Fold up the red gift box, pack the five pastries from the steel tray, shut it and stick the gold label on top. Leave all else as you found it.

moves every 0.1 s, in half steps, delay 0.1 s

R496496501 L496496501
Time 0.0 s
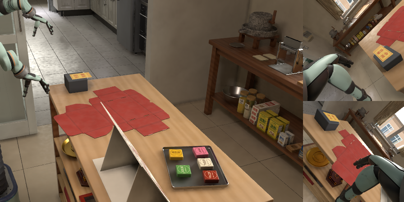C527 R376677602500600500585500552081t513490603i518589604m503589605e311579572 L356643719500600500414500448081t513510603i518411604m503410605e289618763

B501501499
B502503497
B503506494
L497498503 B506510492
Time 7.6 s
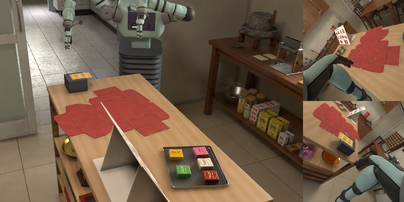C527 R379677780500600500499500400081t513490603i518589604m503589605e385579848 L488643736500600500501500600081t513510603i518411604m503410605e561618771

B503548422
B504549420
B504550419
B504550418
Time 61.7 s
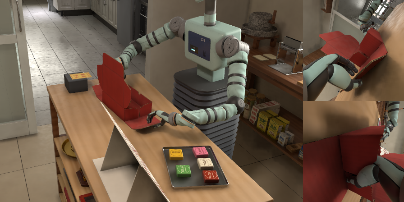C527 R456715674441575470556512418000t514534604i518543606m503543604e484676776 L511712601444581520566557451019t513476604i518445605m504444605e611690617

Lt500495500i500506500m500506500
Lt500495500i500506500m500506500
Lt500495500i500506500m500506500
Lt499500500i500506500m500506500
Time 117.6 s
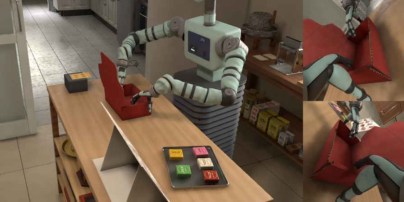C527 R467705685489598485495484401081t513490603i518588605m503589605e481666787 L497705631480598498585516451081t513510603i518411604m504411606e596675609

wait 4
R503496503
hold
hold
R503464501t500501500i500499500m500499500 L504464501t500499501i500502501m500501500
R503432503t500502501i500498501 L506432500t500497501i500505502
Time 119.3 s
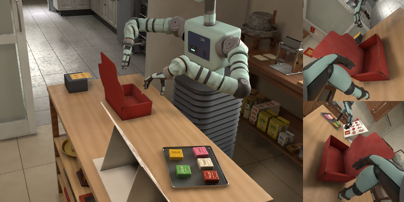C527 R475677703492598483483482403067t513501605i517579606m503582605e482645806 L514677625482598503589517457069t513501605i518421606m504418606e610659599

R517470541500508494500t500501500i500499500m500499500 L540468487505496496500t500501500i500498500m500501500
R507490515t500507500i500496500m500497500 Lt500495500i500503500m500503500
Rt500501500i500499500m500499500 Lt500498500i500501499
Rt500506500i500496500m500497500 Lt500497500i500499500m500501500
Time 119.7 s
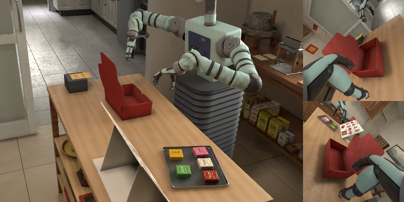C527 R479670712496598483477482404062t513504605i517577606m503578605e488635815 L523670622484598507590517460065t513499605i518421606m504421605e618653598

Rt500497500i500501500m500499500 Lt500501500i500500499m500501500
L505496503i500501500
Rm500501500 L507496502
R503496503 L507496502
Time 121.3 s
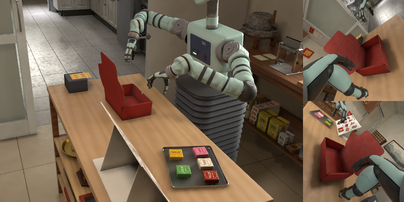C527 R479670708494598484469483407061t513503605i517576606m503577605e498634811 L515671614485599508586517452061t513498605i518423605m504424605e608652582

hold
hold
hold
hold
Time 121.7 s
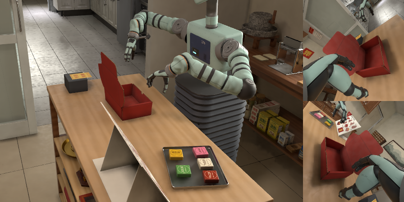C527 R479671708495598483469483407061t513503605i517576606m503577605e497635811 L515671615485599508586517453061t513498605i518423605m504424605e608653582

hold
hold
L526506462499492498500t500501500m500499500
L548516421499482496500t500502500i500499500
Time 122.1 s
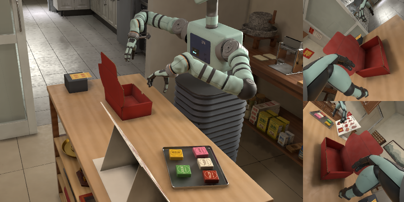C527 R479670709494598483469482407061t513503605i517576606m503577605e497635811 L515670615485599508586517453061t513498605i518423605m504424605e609652582

L559520409500480494500
L559518411500480494500i500498500m500498500
L556518412498480494500t500501500
L556518414498480494500t500501500
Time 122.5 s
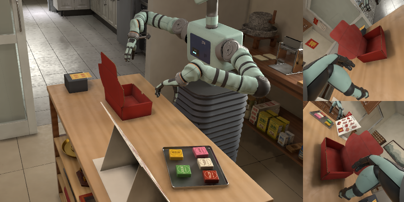C527 R479670708494598483469482407061t513503605i517576606m503577605e497635811 L527675596488599506593514465064t513499605i518422605m504422605e624648583

L556518414498480494500t500501500i500499500
L556518412498480492500t500502500i500499500m500499500e539490510
L557520410498480492500t500501500i500499500
L557520410498480494500t500501500i500499500m500498500
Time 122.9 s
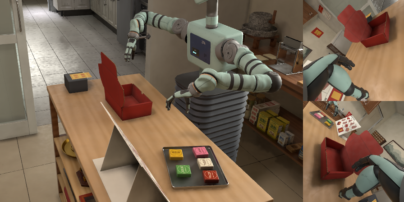C527 R479670709495598483469482407061t513503605i517576606m503577605e497635811 L539679577491600504597509480067t513501605i518421605m504421605e636644585

L556518412498478494500t500501500i500499500
L556518414498478492500i500498500
L556518412498480492500t500501500m500499500
L556520412498480494500t500501500m500499500
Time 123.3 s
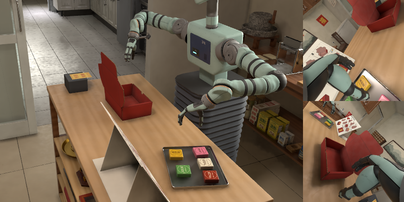C527 R479670708495598483469482407061t513503605i517576606m503577605e497635811 L551684557495600502600505495070t512502605i518419605m504419605e641644587

L555530417498480494500m500499500
L551542423498482494500
L535566446496486495500
L519582473497492497500
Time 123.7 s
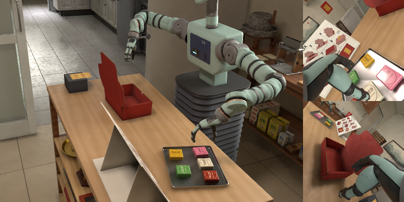C527 R479670708494598483469482407061t513503605i517576606m503577605e497635811 L563691538499600501600501509072t512503604i518418605m504418605e640647587

L508556491
hold
hold
L501496504
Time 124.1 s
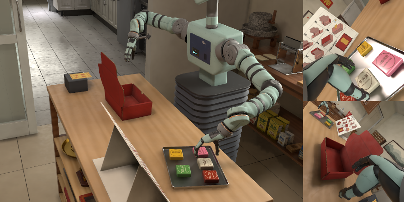C527 R479670708494598483469483407061t513503605i517576606m503577605e497635811 L565703534500600501599500513072t512503604i518418605m504418605e638654587

L501498502
hold
L501514502
L501540502500502500500
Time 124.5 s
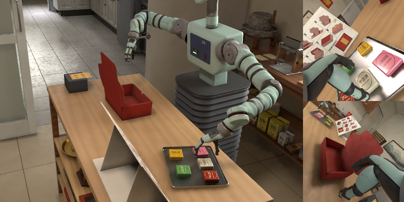C527 R479670708494598483469483407061t513503605i517576606m503577605e497635811 L565703534500600500599500513072t512503604i518418605m504418605e638654587

L501550502
L501540502
L503524503
L501508504
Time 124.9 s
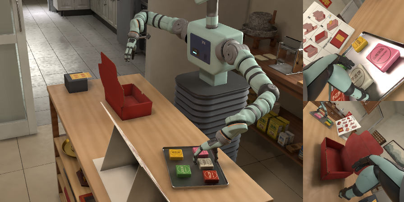C527 R479670708494598483469483407061t513503605i517576606m503577605e497635811 L565713534500600500599500512072t512503604i518418605m504418605e636660588

hold
hold
Lt500494500i500505500m500506500
Lt500489500i500511500m500511500
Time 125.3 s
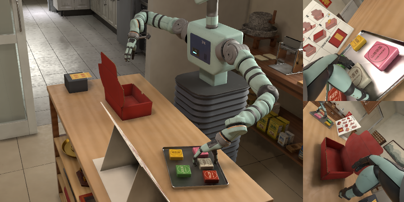C527 R479670708494598483469483407061t513503605i517576606m503577605e497635811 L565715534500600500599500512072t512503604i518418605m504419605e636661588

Lt500488500i500512500m500512500
Lt500489500i500511500m500511500
Lt500498500i500501500m499500500
Lt500493500i500501500m500500499
Lt501489500i500504500m500501500
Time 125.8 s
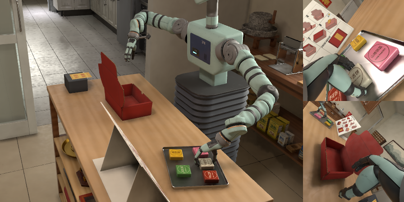C527 R479670708494598483469483407061t513503605i517576606m503577605e497635811 L565715534500600500599500512053t513495605i518429605m503428605e636661588

hold
L501472502t500489500i500507500m500505500
L501428502t500490499
L497398511
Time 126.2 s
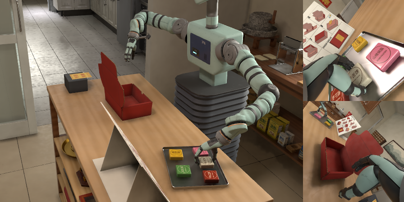C527 R479670708494598483469483407061t513503605i517576606m503577605e497635811 L565711534500600500599500512052t513492605i518428606m503428606e636660588

L489394525m500505499
L476406542500498500500
L462428563500494500500
L452452579501494502500
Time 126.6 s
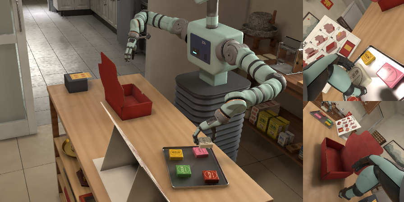C527 R479670708494598483469483407061t513503605i517576606m503577605e497635811 L561690540501600499599499513052t512493605i518429606m503429605e641646587

L447476589503494501500
L446492591503494501500
L444496592501494502500
L442498594501494502500
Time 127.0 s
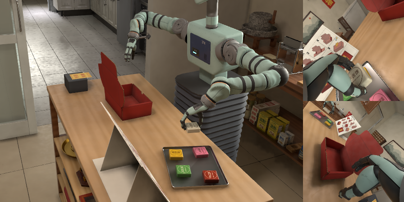C527 R479670708494598483469483407061t513503605i517576606m503577605e497635811 L549686559501600499598499518052t512493604i518429606m503429605e641638587

L444498594503494501500
L444498594501496502500
L442498594501496502500
L442498593501494502500
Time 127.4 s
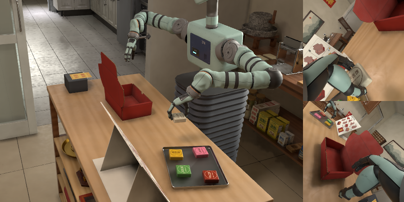C527 R479670708494598484469483407061t513503605i517576606m503577605e497635811 L537686580501600499597499523052t512493604i518429606m503429605e634640585

L444498592501494502500
L446498591501494502500
L446498591501494502500
L444498592502494499500
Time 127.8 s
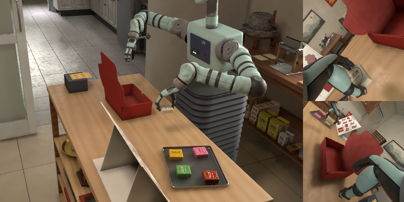C527 R479670708494598484469483407061t513503605i517576606m503577605e497635811 L524687600500600499596500528052t512493604i518429606m503429605e619649582

L444498592502494499500
L446498591501494502500
L446498591501494502500e396528530
L446498591500494500500e395524538
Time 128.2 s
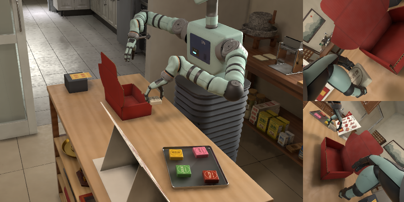C527 R479670709494598484469483407061t513503605i517576606m503577605e497635811 L511687620500600500595500532052t512493604i518429606m503429605e596656585

L446498591500494500500
L447498591501494502500
L447498591501494502500
L447500589501494502500
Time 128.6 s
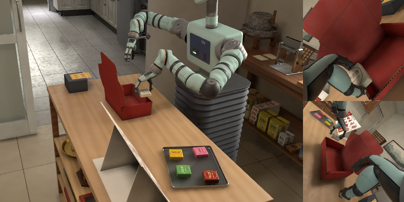C527 R479670709494598483469483407061t513503605i517576606m503577605e497635811 L498687641500600500593500537052t512493604i518429606m503429605e573659595

L447500589501494502500
L446498591501496502500
L446498591501496502500
L451508583501494502500
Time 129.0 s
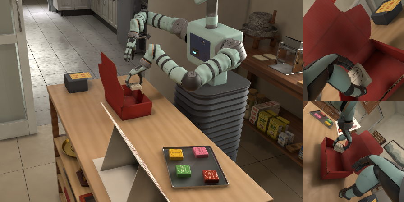C527 R479670709495598483468483407061t513503605i517576606m503577605e497635811 L485688661501600500591500541052t512493604i518429606m503429605e554658610

L458524572501494502500
L470524550
L490512520
L501500502503500501500
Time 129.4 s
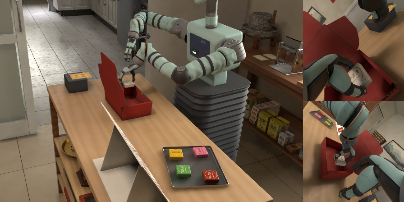C527 R478671709495598483469482407061t513503605i517576606m503577605e497635811 L477693675500600499590500544052t513493604i518429606m503429605e544658627

hold
L503496497
hold
hold
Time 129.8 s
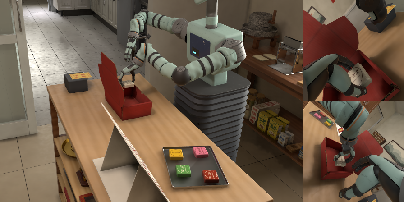C527 R479670709495598483469482407061t513503605i517576606m503577605e497635811 L477693675500600500590500544052t512493604i518429606m503429605e544659627

L501498496
hold
hold
hold
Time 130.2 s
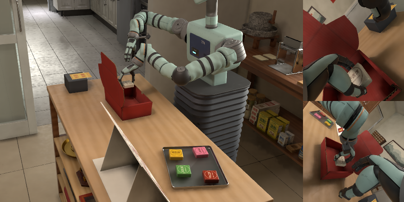C527 R479670709495598483469482407061t513503605i517576606m503577605e497635811 L476693675500600500590500544052t512493604i518429606m503429605e544659627

L502496499
L502498499
L502526499
L504560499
L504574499
L504574499
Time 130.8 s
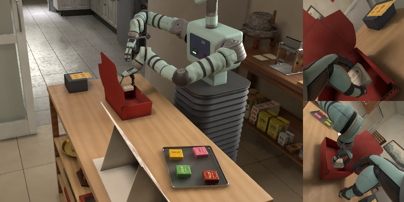C527 R479670709495598483469482407061t513503605i517576606m503577605e497635811 L476700675500600500590500544052t512493604i518429606m503429605e545662627

L504558499
L504536499t501490500i499506500m501503500
L504518499t500496500i500502500m500501500
Lt500501500i500499500m500499500
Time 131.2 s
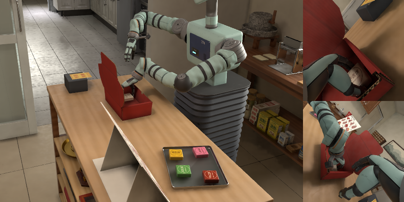C527 R479670709495598483469482407061t513503605i517576606m503577605e497635811 L476713674500600500590500544052t513493605i518429606m504429605e548669629

Lt500501500
Lt500502500i500498500m500498500
Lt500502500i500498500m500498500
Lt500503500i500497500m500496500
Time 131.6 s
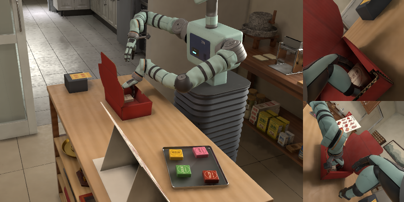C527 R479670709495598483469482407061t513503605i517576606m503577605e497635811 L476714674500600500590500544055t512495605i518427606m504427605e548669629

Lt500503500
Li500498500
Lt500501500
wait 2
L503466501
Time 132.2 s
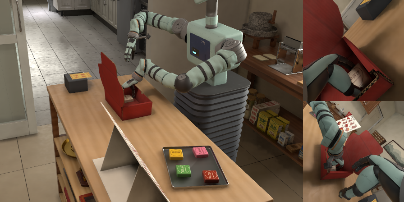C527 R479670709495598483469482407061t513503605i517576606m503577605e497635811 L476714674500600500590500544062t512498605i518424606m504423605e548669629

L503434501
L504412499
L506402492500498500500e484452488
L515414470500492500500
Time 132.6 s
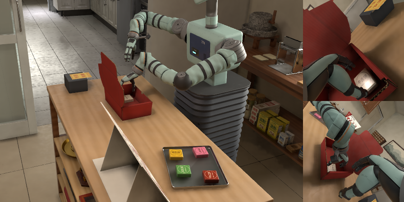C527 R479670709495598483469482407061t513503605i517576606m503577605e497635811 L476702675500600500590500544062t512498605i518424606m504423605e546665628

L528436443500484500500i500499500
L539464420499480498500
L546488407499476498500t500501500
L548498402500474500500
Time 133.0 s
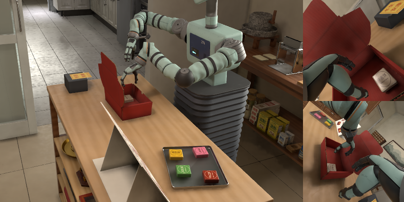C527 R479670709495598483469482407061t513503605i517576606m503577605e497635811 L481688663500600500585500553062t512498605i518423606m504423605e549658618

L548500402499474498500m500499500
L546500403499474498500
L546500403499474498500i500499500
L548500402499474498500
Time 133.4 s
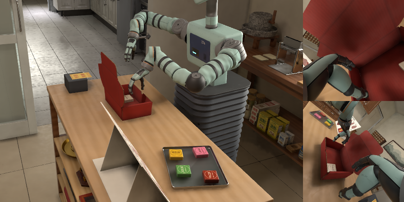C527 R479670709495598483469482407061t513503605i517576606m503577605e497635811 L491689642499600501573500568064t512499605i518423606m504423605e560657604

L548500402499474498500m500499500
L548500402499474498500e562496459
L548500402500474500500t500501500
L547498405500474500500
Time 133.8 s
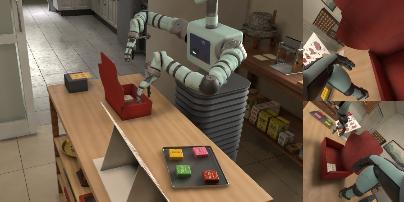C527 R479670709495598483469482407061t513503605i517576606m503577605e497635811 L501689621500600501559500581064t512499605i518422606m504422605e573655593

L547498405497474499500i500499500
L547498405497476499500
L547500405499476498500m500499500
L547500405500474500500
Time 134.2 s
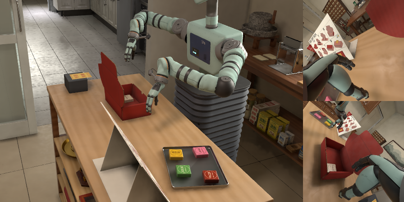C527 R479670709495598483469482407061t513503605i517576606m503577605e497635811 L511689599500600500542500591066t512500605i518422606m504422605e588652586

L545498405498474501500t500501500i500499500e551494488
L545498405498476501500e546496491
L545498405500476500500m500499500
L545498405500476500500
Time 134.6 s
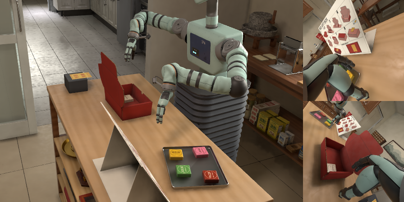C527 R479670709495598483469482407061t513503605i517576606m503577605e497635811 L521689578500600500524500597067t512501605i518421606m503421605e600650583

L547500407497474499500
L546508409497476499500
L542524417498478501500
L530552442498484501500
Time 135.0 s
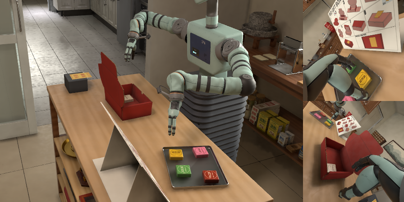C527 R479670709495598483469482407061t513503605i517576606m503577605e497635811 L531691556500600501505499600068t512501604i518420606m503420605e607648582

L515574470498492501500
L507554489498496501500
L502518499
hold
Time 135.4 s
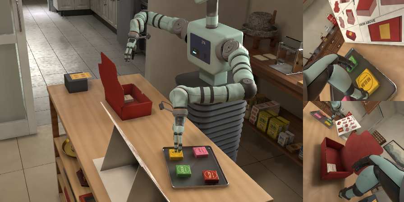C527 R479670708495598483469483407061t513503605i517576606m503577605e497635811 L535703547500600500496500600068t512501604i518420606m503420605e609653582

L501496504
hold
hold
L499498503
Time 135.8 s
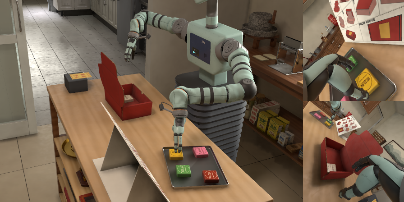C527 R479670709494598483469482407061t513503605i517576606m503577605e497635811 L535703547500600500496500600068t512501604i518420606m503420605e609653583

L499496504
L501496504
hold
hold
L503526501t500502500i500497500m500498500
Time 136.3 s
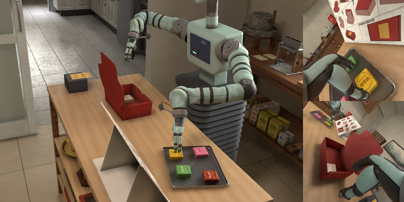C527 R479670709495598483469482407061t513503605i517576606m503577605e497635811 L535703548500600500496500600068t512501604i518420606m503420605e609653583

L504552499
L504548499
L504530501500502500500
L503514501
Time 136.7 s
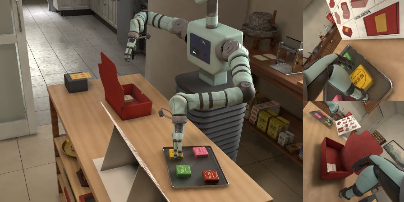C527 R479670708495598483469483407061t513503605i517576606m503577605e497635811 L535712547500600500496500600072t512503604i518417606m503418605e608657584

hold
hold
Lt501497500i500501500m500503500
Lt501492500i500507500m500508500
Lt500488500i500511500m500512500
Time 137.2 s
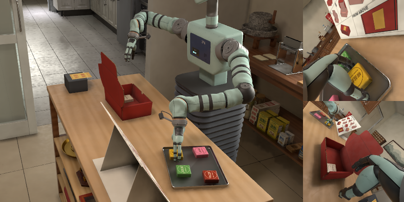C527 R479670709494598483469482407061t513503605i517576606m503577605e497635811 L535714547500600500497500600071t512502605i518418606m503419605e608658584

Lt500489500i500510500m500512500
Lt500496500i500510500m500505500
Li500498500m500500499
Lt500493500i499499500m500501500
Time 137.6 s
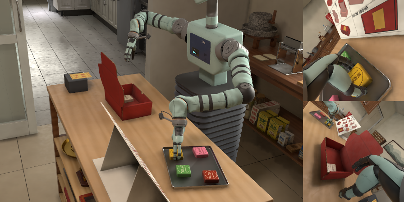C527 R479670708495598483469483407061t513503605i517576606m503577605e497635811 L535714547500600500497500600053t513494605i518429606m503429606e608658584

Lt500488500i499501500m500502500
L501490502i500505500m500504500
L501454504t500490499i500506500m500506499
L501414504i500507500m500507499
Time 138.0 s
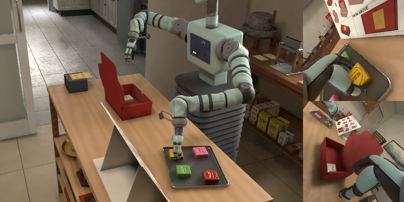C527 R479670709495598483469483407061t513503605i517576606m503577605e497635811 L535714547500600500497500600052t513492605i518427606m503427606e608658584

L496398514500502500500
L490400528500508500500m500506499
L478416549500514500500
L469436567502520499500
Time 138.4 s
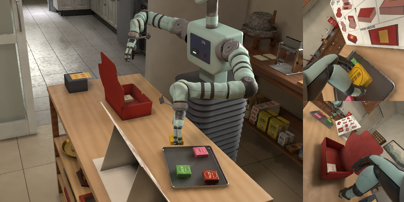C527 R479670709494598483469483407061t513503605i517576606m503577605e497635811 L534694551500600500500500600052t513492604i518428606m503428605e610649582

L463462581502524499500
L460482591500526500500
L459492593500528500500
L457496594502528499500
